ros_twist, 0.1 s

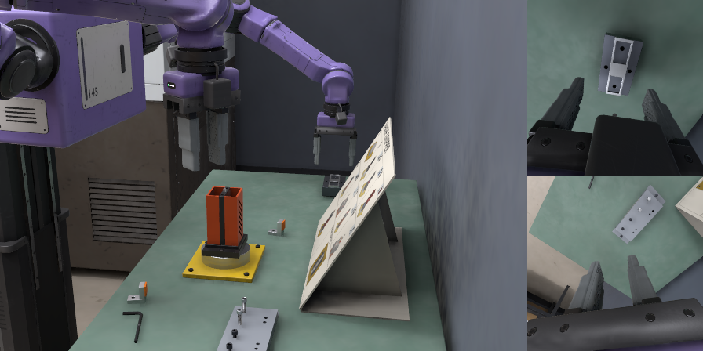R 461 -330 332, 0 0 -100, 54 84 0, 34. L 501 492 95, -1 -1 -100, 99 13 -1, 80. Base. Camera 788 -1147 593, -27 91 -31, 96 28 0

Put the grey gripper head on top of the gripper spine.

right_twist: {linear: {x: 0.000, y: 0.000, z: 0.000}, angular: {x: 0.00, y: 0.00, z: 0.00}}
right_gripper: {position: 0.034}
left_twist: {linear: {x: 0.006, y: 0.007, z: -0.048}, angular: {x: 0.00, y: 0.00, z: 0.00}}
left_gripper: {position: 0.080}
cmd_vel: {linear: {x: 0.000, y: 0.000}, angular: {z: 0.00}}
